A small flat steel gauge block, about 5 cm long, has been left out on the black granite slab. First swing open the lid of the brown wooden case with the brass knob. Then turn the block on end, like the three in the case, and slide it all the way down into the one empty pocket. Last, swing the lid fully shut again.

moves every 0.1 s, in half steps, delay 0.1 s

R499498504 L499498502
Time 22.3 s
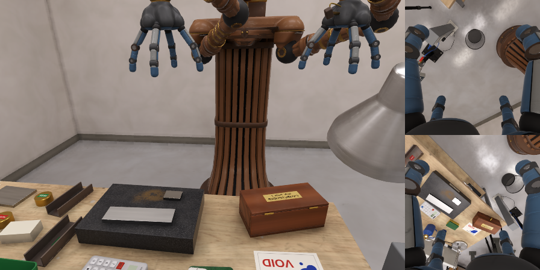C523 R471523446500600500599500485195t500390679i609500679m500609679r391500679e535480524 L609525448500600500401500515195t500610679i610500679m500390679r390500679e681488516

Rt500509504i495500502m500495502r505500502
Rt500544512i477502509m500477509r523501509
R497500503t500582508i450504512m499450512r550502512 L497498505
Rt500606487i441505509m499441509r559503509
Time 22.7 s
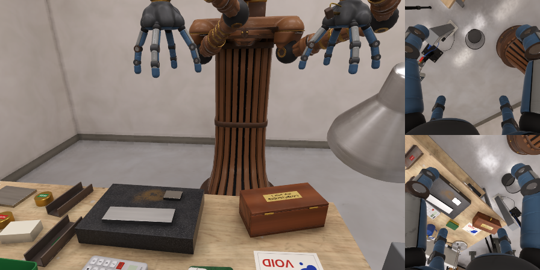C523 R471523446500600500599500485157t500420689i596501685m500596685r404500685e536480524 L609525448500600500401500515195t500610679i610500679m500390679r390500679e681488516

Rt500588472i446503502m499446502r554503502
Rt500549476i469502499m500469499r531502499
Rt500518488i491501499m500491500r509501499
Rt500506495i499500499m500499499r501500499
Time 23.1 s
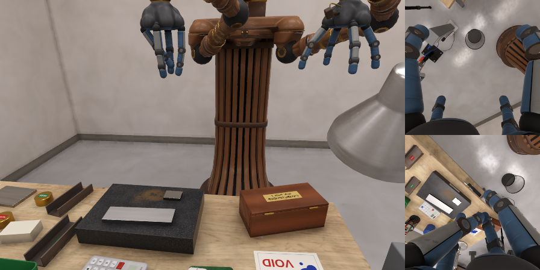C523 R471523446500600500599500485000t500523665i538505690m499538691r462504690e535480524 L609525448500600500401500515195t500610679i610500679m500390679r390500679e681488516

Rt500496503i494498490m500494490r506499490
Rt500485510i491496469m501490469r509497469
Rt500479513i498495449m501498449r502497449
Rt500483510i506497456m501501457r494498456
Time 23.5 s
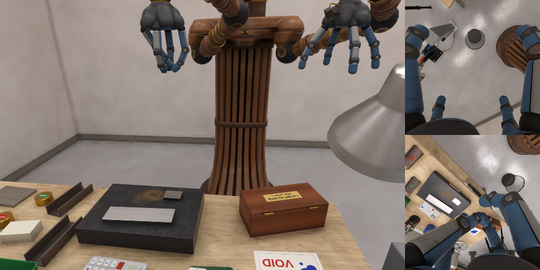C523 R471523446500600500599500485000t500520667i525502668m499532673r475502668e535480524 L609525448500600500401500515195t500610679i610500679m500390679r390500679e681488516

Rt500490506i505499476m500503474r495499476
Rt500495503i506500496m500505490r494499496
Ri503500497m500504495r497500497
Ri503500497
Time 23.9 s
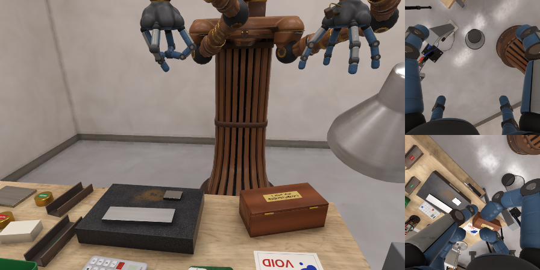C523 R471523446500600500599500485011t500502678i532500635m500533634r468500635e535480524 L609525448500600500401500515195t500610679i610500679m500390679r390500679e681488516

R504502499502496508500r499500497
R512508492504490524500
R518514489507486533500
R519514486508486535500
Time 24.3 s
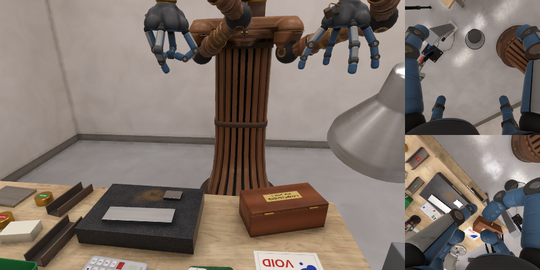C523 R472524445489599502599511490014t500500679i534500632m500534632r466500632e539483524 L609525448500600500401500515195t500610679i610500679m500390679r390500679e681488516

R517514487508486535500 L499498502
R516516489509484535500
R516516489510484537500
R517516487510486537500
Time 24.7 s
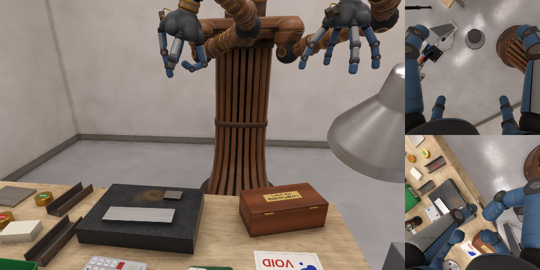C523 R476528441460591506591540504014t500500679i534500632m500534632r466500632e551496525 L609525448500600500401500515195t500610679i610500679m500390679r390500679e681488516

R517516487509486535500
R517516487508486535500
R516516489508486535500
R516516491509486535500
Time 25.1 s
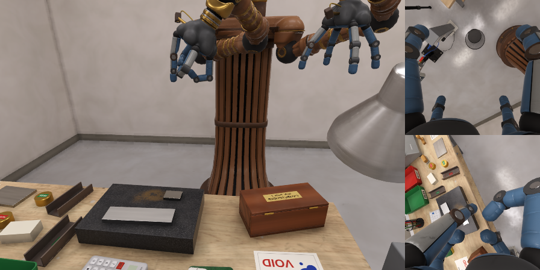C523 R479531438437577507577562517014t500500679i534500632m500534632r466500632e559509526 L609525448500600500401500515195t500610679i610500679m500390679r390500679e681488516

R516516489509486535500
R516518489510486537500
R516518489510488537500
R516518489509488535500
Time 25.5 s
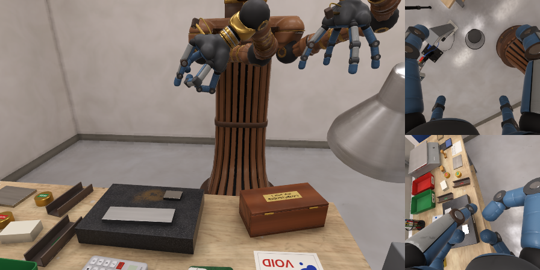C523 R482534435420560505558576528014t500500679i534500632m500534632r466500632e564520528 L609525448500600500401500515195t500610679i610500679m500390679r390500679e681488516

R516516489509486535500
R516516489509486535500
R514518490512486536500
R514518490512488536500
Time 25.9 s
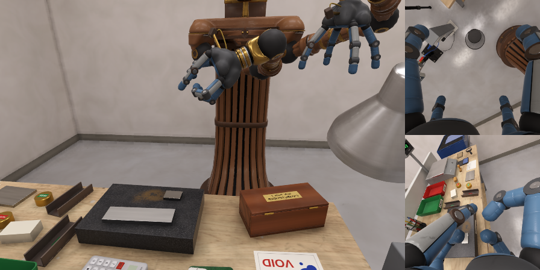C523 R485537432407537500534586539014t500500679i534500632m500534632r466500632e567535531 L609525448500600500401500515195t500610679i610500679m500390679r390500679e681488516

R514518490509488535500
R514518490509486535500
R514518492510486537500
R514518492510488537500
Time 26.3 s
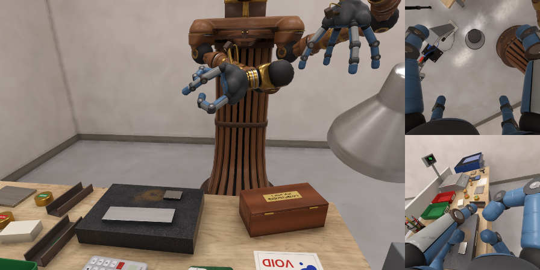C523 R489540428401512493507587549014t500500679i534500632m500534632r466500632e568551535 L609525448500600500401500515195t500610679i610500679m500390679r390500679e681488516

R512518492509488535500
R512518491509488535500
R512518492512488536500
R512518492512488536500
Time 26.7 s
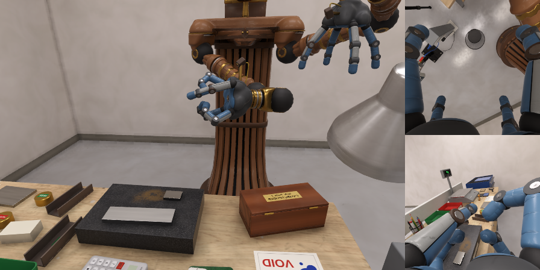C523 R493544425403483483476580555014t500500679i534500632m500534632r466500632e564571541 L609525448500600500401500515195t500610679i610500679m500390679r390500679e681488516

R512518492510488537500
R512516491510488537500
R510518491512488536500
R511518493511488534500
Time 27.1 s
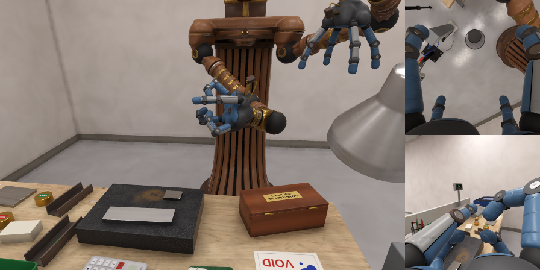C523 R496546422411463473454567558014t500500679i534500632m500534632r466500632e559582545 L609525448500600500401500515195t500610679i610500679m500390679r390500679e681488516

R513518494511486534500
R512516492512486536500
R512516492510488537500
R511518493510488537500e457544518
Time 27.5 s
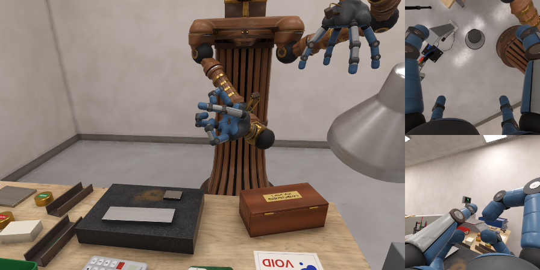C523 R500550420426444461434547558014t500500679i534500632m500534632r466500632e552595551 L609525448500600500401500515195t500610679i610500679m500390679r390500679e681488516

R511518493512488536500e458544520
R513516494514488536500e452544521
R511516495514488536500
R513516494514488536500
